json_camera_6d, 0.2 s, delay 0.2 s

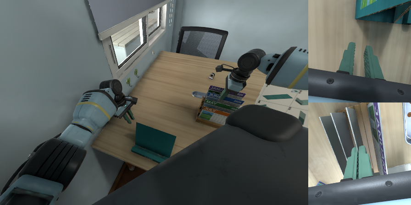R 353 -30 598, -8 63 77, 39 -69 60, 1. L -126 93 621, 28 75 60, -49 65 -58, 18. Head -29 48. Camera 607, 0 -67 -74
{"right": {"position": [0.353, -0.030, 0.598], "rotation": [-0.916, -0.350, 0.195, 0.393, -0.693, 0.605], "gripper": 0.001}, "left": {"position": [-0.126, 0.093, 0.621], "rotation": [0.826, 0.127, -0.549, -0.487, 0.651, -0.583], "gripper": 0.018}, "head": [-0.499, 0.840]}

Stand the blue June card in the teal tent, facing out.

{"right": {"position": [0.352, -0.082, 0.538], "rotation": [-0.915, -0.352, 0.197, 0.395, -0.687, 0.610], "gripper": 0.000}, "left": {"position": [-0.126, 0.093, 0.621], "rotation": [0.826, 0.128, -0.549, -0.487, 0.651, -0.582], "gripper": 0.018}, "head": [-0.497, 0.840]}
